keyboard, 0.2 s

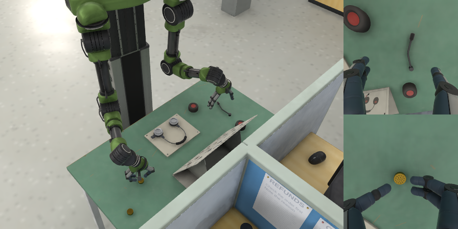R -154 1424 876, 0 100 1, -98 0 -22, 36, tips 0 -27 130, 12 26 131, -12 26 131. L 285 1365 1343, 0 100 0, 91 0 42, 126, tips 0 75 145, 12 -74 147, -12 -74 147. Base. Camera 2307, 0 74 67, 100 0 0

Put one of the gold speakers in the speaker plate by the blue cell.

R> f1 w1
